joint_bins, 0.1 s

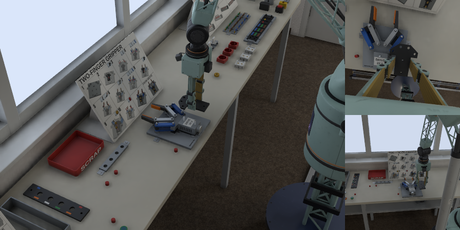R joints -16 40 128 -7 12 22, 606 159 899, 1 -3 -100, 1 -100 3, 55. Torso joints 192. Base. Camera -1 1554 2105, 35 -68 -65, -89 -46 0

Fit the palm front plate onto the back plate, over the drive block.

121 128 124 128 132 136 66 128 128 128 128
